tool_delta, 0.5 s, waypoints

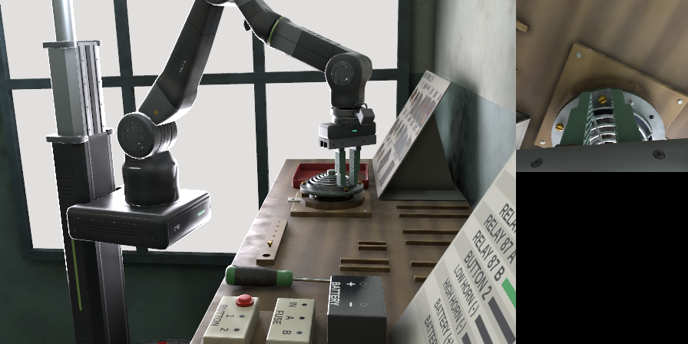R 178 302 1177, 0 100 0, -93 0 -36, 19. Base. Camera 378, -1 23 97, 100 4 0

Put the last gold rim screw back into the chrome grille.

R574635497500500432500 B500500500
